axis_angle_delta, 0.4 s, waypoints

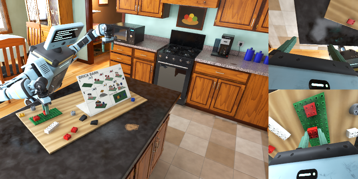R 291 -507 61, 0 -1 -100, -83 55 -1, 31. L 470 302 293, 0 0 -100, -47 -88 0, 110. Base. Camera 1025 -1449 831, -13 87 -47, 98 18 7

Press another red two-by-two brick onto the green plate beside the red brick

right position: -0.8 0.6 -1.4; rotation: 0.22 0.14 0.97 3.0; gripper: 0.0
left position: 0.1 0.0 0.0; rotation: 0.67 -0.74 -0.07 0.2
base: 0.0 0.0 0.0
